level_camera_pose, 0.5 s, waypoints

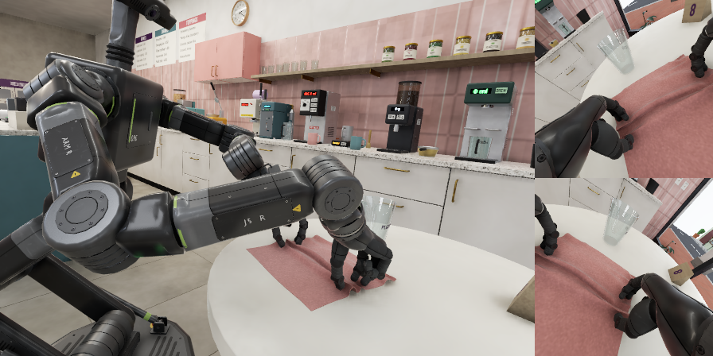R 164 265 471, -4 99 12, 86 -2 51, 33, tips 16 29 122, 23 73 125, 6 82 124, -10 40 63, -21 39 57. L 66 265 635, 8 99 -10, -86 2 -51, 32, tips 16 -30 123, 23 -74 125, 6 -82 124, -10 -40 62, -21 -39 56. Camera 279, 1 18 98, 100 -7 0
R541566368496599512586498551033t500500500i500500500m500500500r500500500l500500500 L516566409508599490414502449032t500500500i500500500m500500500r500500500l500500500

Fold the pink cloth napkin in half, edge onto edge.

R539567367495599512587498548033t500497502i500499500m500497500r500501496l500501498 L516567409507599490412501452034t499504502i500501500m500504500r500499497l500499498
